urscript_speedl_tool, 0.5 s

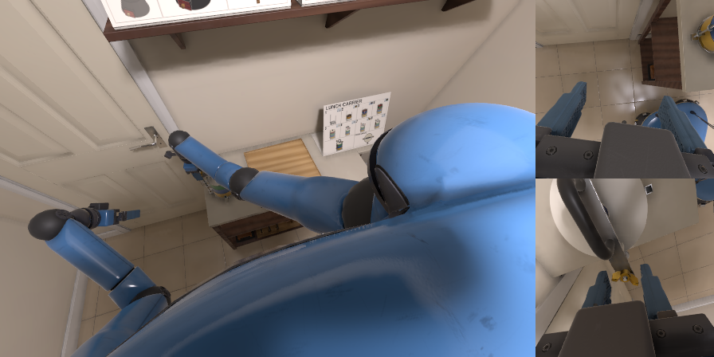R -315 732 447, 0 100 0, 9 0 -100, 40. L -536 657 226, -1 90 43, 100 0 2, 94. Base. Camera 935, 0 87 50, 100 0 0

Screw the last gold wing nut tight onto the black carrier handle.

speedl(in_tool([0.001, 0.000, 0.001, 0.00, 0.00, -1.96]), a=5) # right
rq_move(146) # right
speedl(in_tool([0.000, 0.000, 0.000, 0.00, 0.00, 0.00]), a=5) # left
rq_move(0) # left
set_base([0.000, 0.000, 0.000])
